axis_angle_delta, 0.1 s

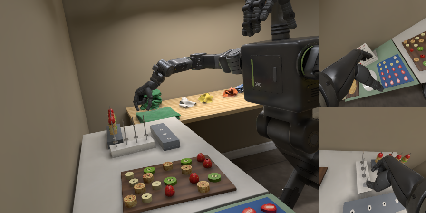R 450 -403 193, 26 31 -91, 81 -58 3, 21, tips 15 21 124, 15 72 125, 6 43 74, -10 40 66, -21 39 60. L 361 327 485, 0 0 -100, -100 1 0, 96, tips 15 12 123, 21 -106 124, 4 -106 125, -13 -107 122, -28 -104 102. Base. Camera 785 761 480, -33 -91 -23, -92 37 -13

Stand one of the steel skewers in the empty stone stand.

right position: 0.4 0.6 -2.6; rotation: 0.49 0.86 0.14 0.1; gripper: 2.2; thumb: 0.0 0.0 0.0; index: 0.0 0.0 0.0; middle: 0.0 0.1 0.0; little: 0.1 -0.1 0.0
left position: 0.0 0.0 0.0
base: 0.0 0.0 0.0
